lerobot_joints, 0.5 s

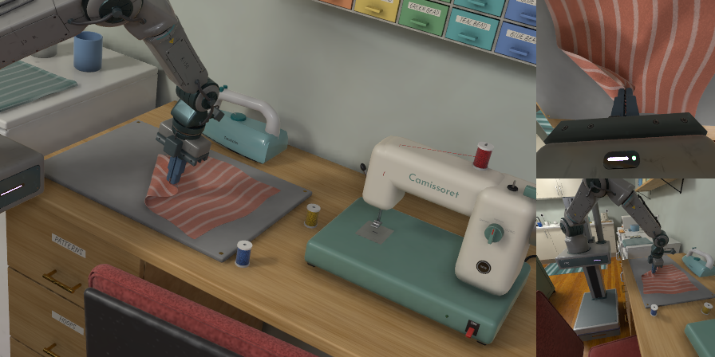R joints -41 56 30 94 -23 42 -9, 279 489 65, -19 1 -98, 98 -5 -19, 2. Torso joints 549. Camera 1137 -716 885, -41 78 -47, 84 52 13
{"j1.pos": -40.9, "j2.pos": 55.7, "j3.pos": 30.4, "j4.pos": 93.6, "j5.pos": -22.6, "j6.pos": 42.3, "j7.pos": -9.0, "grip.pos": 2, "t1.pos": 549.0}

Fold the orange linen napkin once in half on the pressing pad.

{"j1.pos": -34.0, "j2.pos": 59.7, "j3.pos": 33.7, "j4.pos": 87.9, "j5.pos": -20.0, "j6.pos": 48.3, "j7.pos": -17.5, "grip.pos": 0, "t1.pos": 548.9}
